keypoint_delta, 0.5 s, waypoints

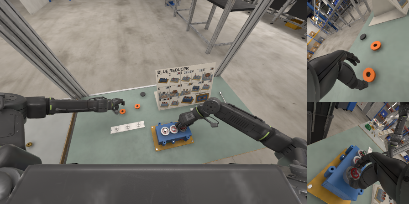R 172 566 212, 0 100 -1, -98 0 -20, 40, tips 12 13 104, 20 65 105, 5 66 105, -8 34 55, -18 33 50. L -235 632 374, 0 100 0, -32 0 -95, 56, tips 12 -5 104, 20 -73 105, 5 -74 105, -8 -34 56, -18 -33 50. Base. Head 0 56. Camera 1549, 0 83 56, 100 0 0

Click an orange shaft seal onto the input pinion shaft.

R498485499492498500513500504t500508499i499495500m500494499r500500499l501500499 L500500500499500496501500504t500500500i500500500m500500500r500500500l500500500 B500500500 E499500
